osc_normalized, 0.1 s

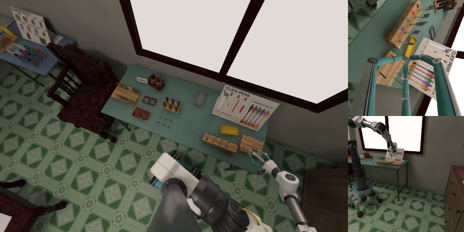R 483 -304 935, 35 63 -69, 73 28 62, 26, tips 0 -19 200, 17 10 199, -17 10 199. Base. Head 39 69. Camera 17 23 2039, 28 23 -93, 63 -78 -1

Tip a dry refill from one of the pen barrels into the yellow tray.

[-0.024, 0.023, -0.001, 0.086, -0.004, -0.075, 0.70, 0.000, 0.000, 0.000, 0.000, 0.000, 0.000, 0.000, 0.000, 0.000, 0.000, 0.000, 0.000, 0.000, 0.000]
